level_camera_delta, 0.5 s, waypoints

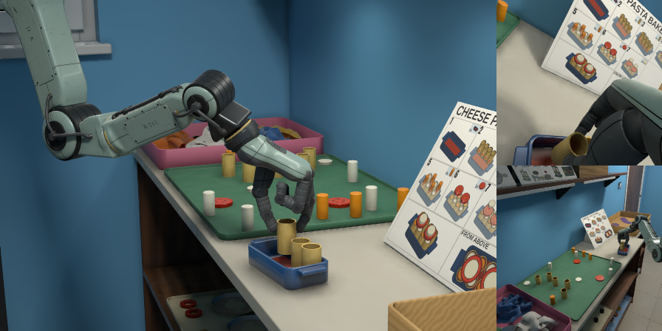R 59 416 1335, 2 100 0, 100 -2 -6, 15, tips 20 32 148, 20 79 150, 8 54 76, -13 51 68. Base. Camera 501, 0 23 97, 100 2 0

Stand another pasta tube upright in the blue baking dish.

R502510499500500500485t501510498i502490498m500500500r500500501
